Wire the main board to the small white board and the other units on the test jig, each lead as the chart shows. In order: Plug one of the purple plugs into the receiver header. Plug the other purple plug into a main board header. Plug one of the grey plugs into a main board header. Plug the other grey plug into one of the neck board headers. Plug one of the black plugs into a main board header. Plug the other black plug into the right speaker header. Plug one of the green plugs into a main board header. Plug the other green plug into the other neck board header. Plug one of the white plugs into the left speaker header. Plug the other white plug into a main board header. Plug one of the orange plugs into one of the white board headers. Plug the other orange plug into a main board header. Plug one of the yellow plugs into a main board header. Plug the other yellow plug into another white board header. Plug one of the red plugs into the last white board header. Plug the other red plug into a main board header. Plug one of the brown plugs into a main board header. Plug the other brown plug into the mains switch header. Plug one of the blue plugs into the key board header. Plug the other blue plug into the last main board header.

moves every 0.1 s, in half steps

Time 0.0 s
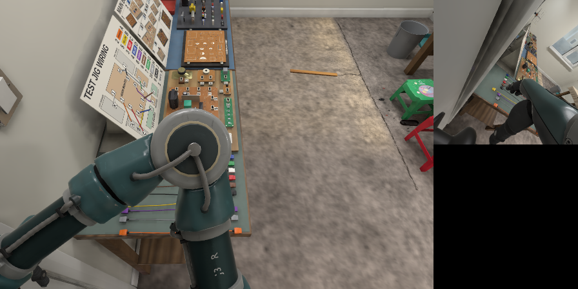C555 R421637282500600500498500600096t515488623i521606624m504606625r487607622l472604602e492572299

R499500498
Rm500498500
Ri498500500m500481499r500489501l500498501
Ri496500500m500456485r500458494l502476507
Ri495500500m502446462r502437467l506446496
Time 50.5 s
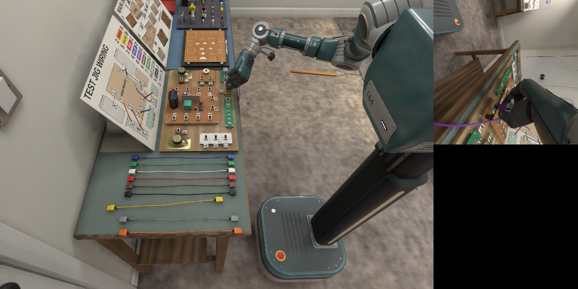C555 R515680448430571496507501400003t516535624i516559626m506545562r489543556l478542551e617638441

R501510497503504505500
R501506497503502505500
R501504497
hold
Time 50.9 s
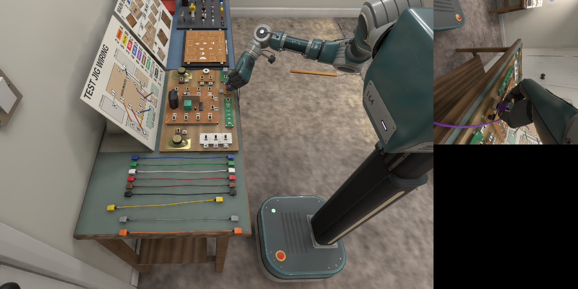C555 R515681448428569498506503400003t516535624i516559626m506545562r489543556l478542551e618639439

hold
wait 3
R501502497
hold
R502502499
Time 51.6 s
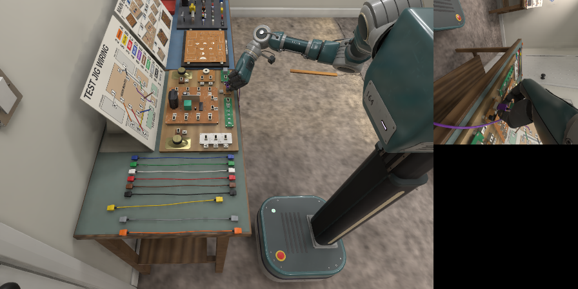C555 R515682448428569498506503400003t516535624i516559626m506545562r489543556l478542551e618639439

R502502499
R501502497
R501502497
R501502497
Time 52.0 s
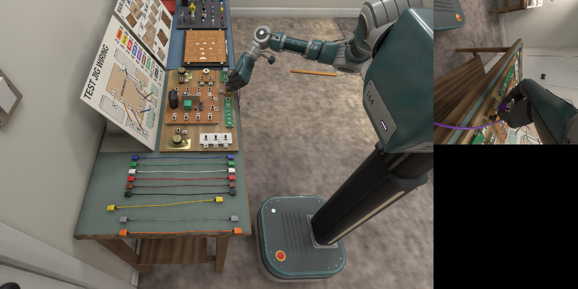C555 R515682448428569498506503400003t515535624i516559626m506545562r489543556l478542551e618639439

R501504497
hold
R502504499
hold
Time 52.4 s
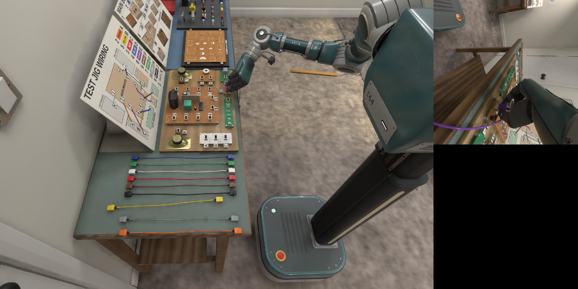C555 R515683448428569498506503400003t515535624i516559626m506545562r489543556l478542551e618640439

R500504500
R500506500
Re496508493
R499500498e498500501
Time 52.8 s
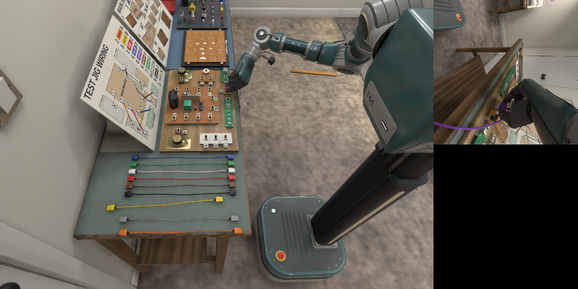C555 R515683448428569498505503400002t514535624i516559626m506545562r489543556l478542551e618640438

R501498497
hold
hold
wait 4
R502502499
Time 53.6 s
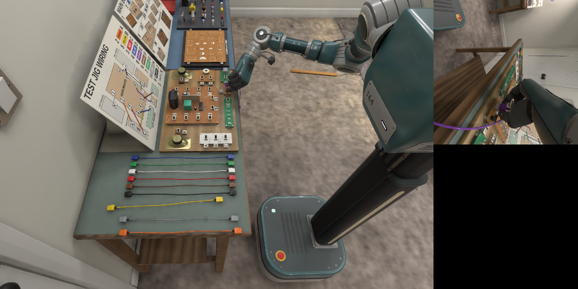C555 R515683448428569498506503400003t515535624i516559626m506545562r489543556l478542551e618640439

hold
R501504497e496508493
hold
R500504500
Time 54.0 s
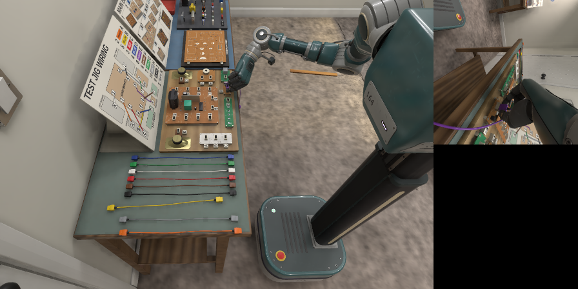C555 R515683448428569498505503400002t514535624i516559626m506545562r489543556l478542551e618640438

hold
R499506498
hold
Rt507528488
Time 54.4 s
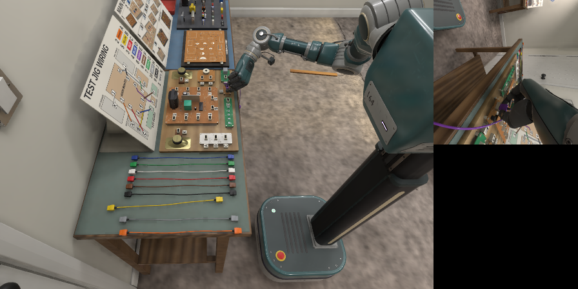C555 R515683448428569498506503400002t514535624i516559626m506545562r489543556l478542551e618640438

R502508499
hold
hold
R499508498
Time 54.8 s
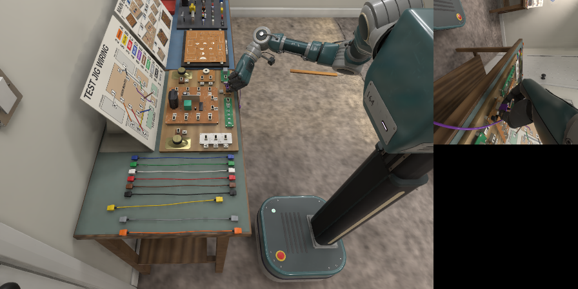C555 R515683448427569498506503400002t514535624i516559626m506545562r489543556l478542551e618641438

hold
R502510499
hold
Re495508491
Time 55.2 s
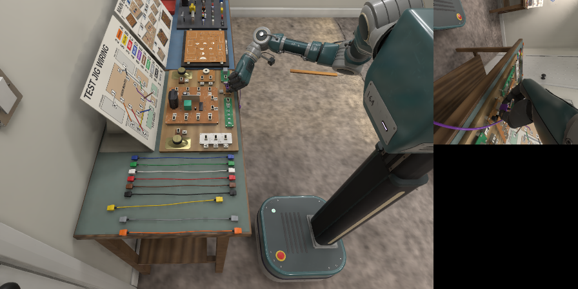C555 R515683448427569498506503400002t514535624i516559626m506545562r489543556l478542551e618641438

R499512498
hold
hold
hold
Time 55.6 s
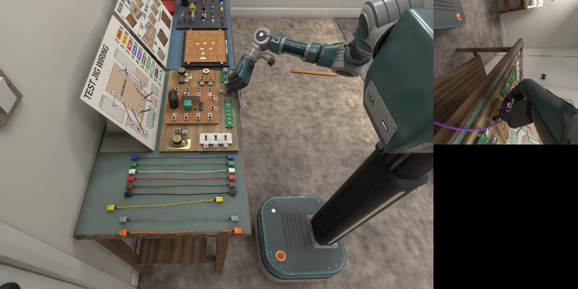C555 R515684448427569498506503400002t514535624i516559626m506545562r489543556l478542551e617642437

hold
hold
hold
hold
Rt508528488
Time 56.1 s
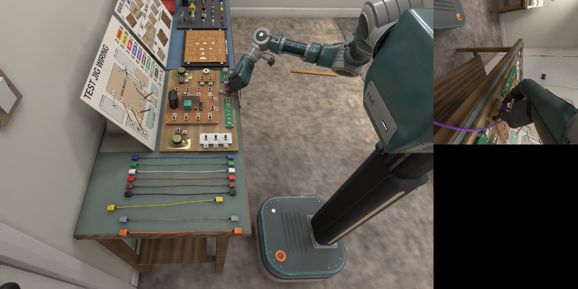C555 R515684448427569498506503400002t515535624i516559626m506545562r489543556l478542551e617642437

hold
R501506497
hold
R501504497
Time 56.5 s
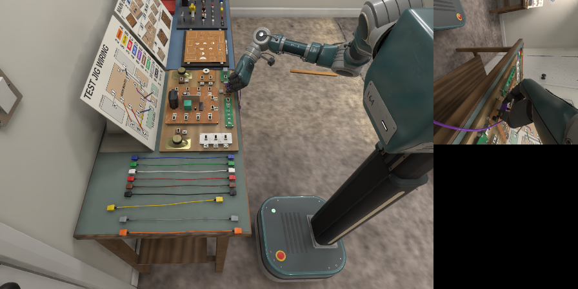C555 R515684448427569498506503400003t516535624i516559626m506545562r489543556l478542551e617641437

hold
R499502498
hold
hold
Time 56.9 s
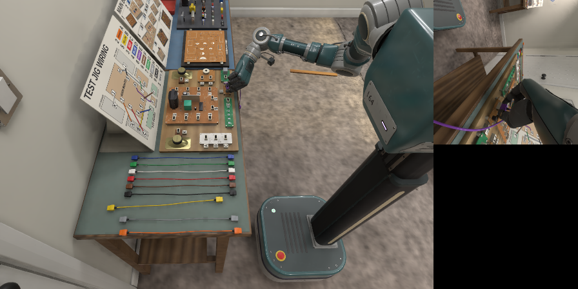C555 R515684448428569498506503400003t517535624i516559626m506545562r489543556l478542551e617641437

R502500499
hold
R501498497
hold
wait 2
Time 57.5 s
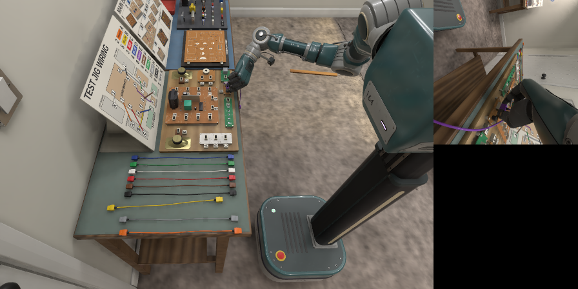C555 R515684448428569498506503400003t518535624i516559626m506545562r489543556l478542551e617641437

hold
hold
Rt503528488
hold
hold
hold
R501498497
R501496497
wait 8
R502498499t501515495i502485494
Rt499500500i500499500
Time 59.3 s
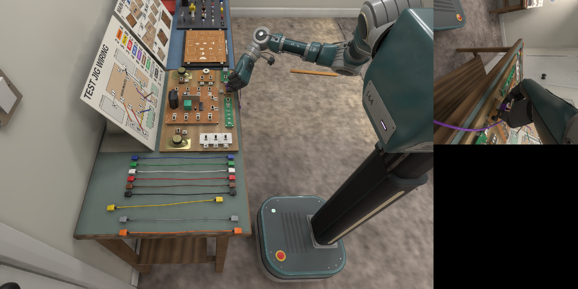C555 R515683448428569498506503400003t518534624i516559626m506545562r489543556l478542551e617641437

R502500499t500499500i500501500
Rt500499500i500501500
Rt500499500i500501500
Rt500498500i500502500
Rt501497499i500503499
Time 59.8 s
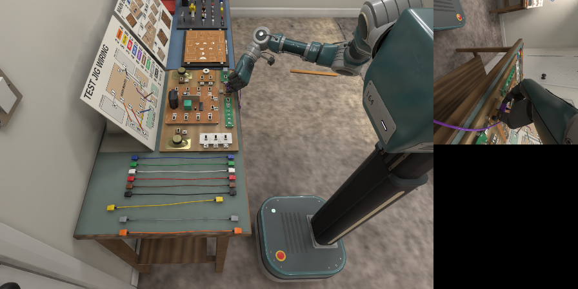C555 R515684448428569498506503400008t517531625i516563626m506545562r489543556l478542551e617641437

hold
Rt500498500m500500501r500500501
hold
Rt500498501
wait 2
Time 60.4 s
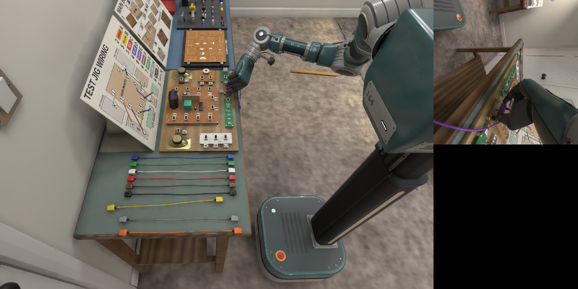C555 R515684448428569498506503400010t517530624i516565625m506545563r490543557l478542551e617641437

R503494498t499496500i499501500m500498503r500499502l500500502e506490510
R509490499t498494500i499502500m500500504r501497504l500499503
R513484499m500499507r500499503l501498506e517482513
R518480499t499498500i500502500m500500504r500497504l501499503e522476515
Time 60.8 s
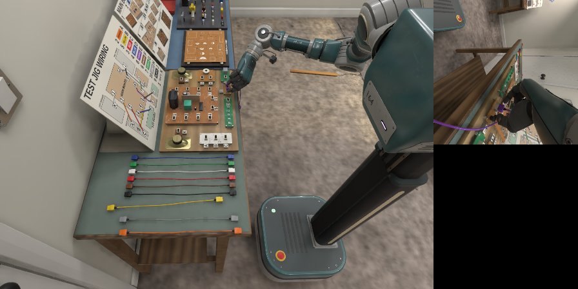C555 R517681448428569498505503400016t516525624i515567625m506544569r490541560l478540556e620639439

R524476502500502500500t499500500i500501500r500500505e530468520
R530474504499502498500i500501500m500500502l500500502e534462522
R533476504r500501503e533460525
R534480503499500498500t500499500i500501500m500500502r500500502e532458523
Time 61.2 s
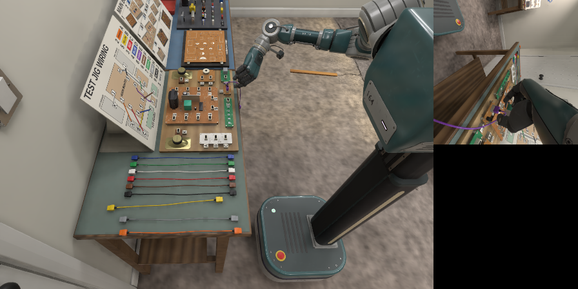C555 R524676449429570499504503400016t515525624i515569625m506544571r490540565l478540558e627631444

R535484505498502497500m500500502l500500501e530456520
R536484510498502497500t500498500i500502500m500500502e529456518
R536484510498502497500i500501500m500500502e528456516
R537484509500502496500t500498500i500502500m500500502l500499501e529458514
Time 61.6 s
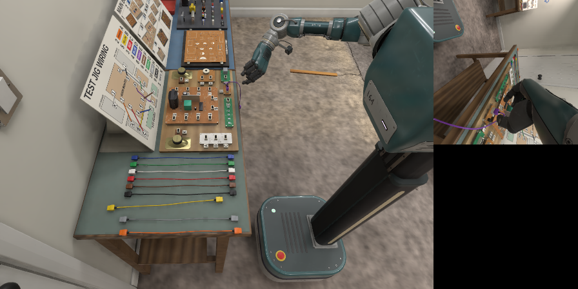C555 R532673452431572499503501400019t515523624i515570625m506543573r490540566l478540558e634621448

R537484509500502496500
R535484508l501499501e525470504
R531484505499502498500e522466506
R526486506498502497500
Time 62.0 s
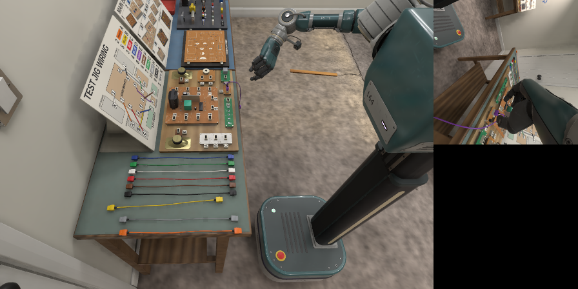C555 R539670453432573499502501400020t515522624i515572625m507543574r490540566l479539560e641613449

R521490504e510476506
R513494502
hold
R502500499
hold
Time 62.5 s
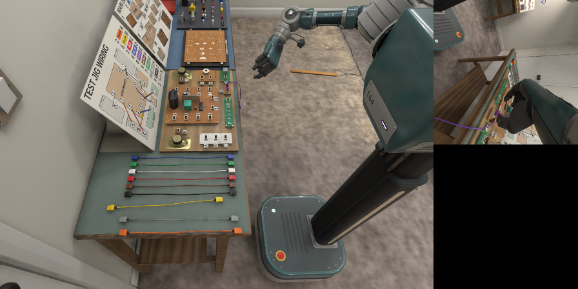C555 R542668454433574499501500400020t515522624i515572625m507543574r490540566l479539560e643610449

hold
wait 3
R496500498
hold
hold
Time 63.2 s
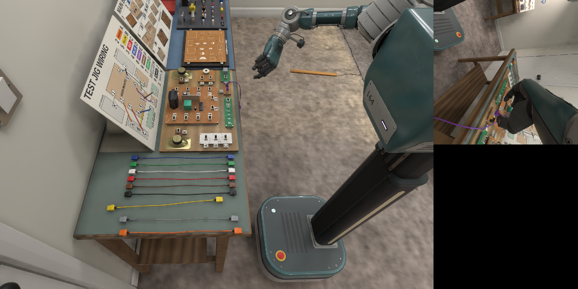C555 R542668454433574499501500400020t515522624i515572625m507543574r490540566l479539560e643610449

hold
R501502497
R501508497e498504504
R499518498e498514504
R499528498e498528504
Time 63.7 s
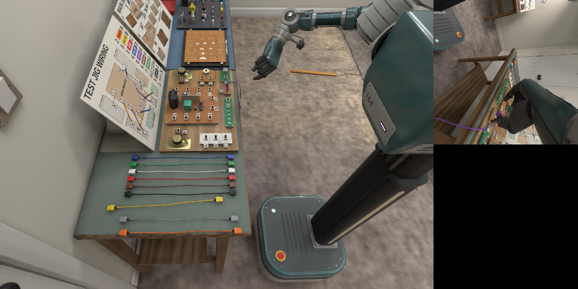C555 R542671454433574499501500400020t515522624i515572625m507543574r490540566l479539560e643611450

R499536498e498538501
R501542497e497542502
R501550497e496546500
R499550498e496546500
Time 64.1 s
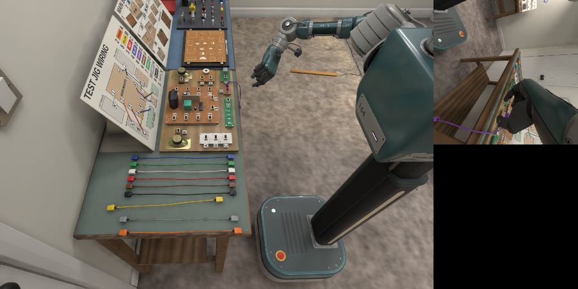C555 R542680454433574499501500400020t515522624i515572625m507543574r490540566l479539560e642620450

R499542498e497542502
R499538498e498542501
R499540498e498542501
R499538498e498542501
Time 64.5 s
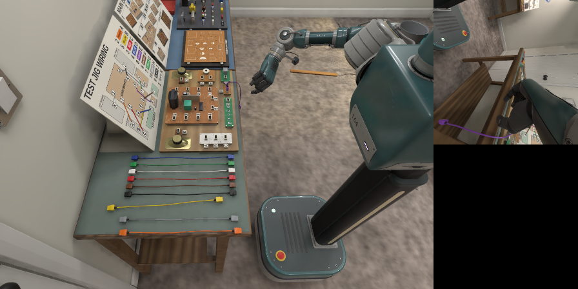C555 R542690454433574499501500400020t515522624i515572625m507543574r490540566l479539560e642629450

R501538497e498542501
R501542497e498542501
R499540498e497542502
R499540498e497542502
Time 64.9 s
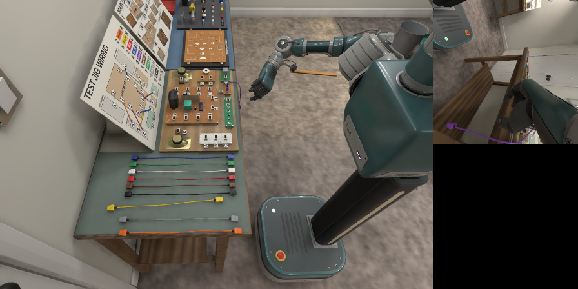C555 R542699454433574499501500400020t515522624i515572625m507543574r490540566l479539560e642638450

R499542498e498544501
R499544498e498546501
R499542498e498546501
R499542498e498546501
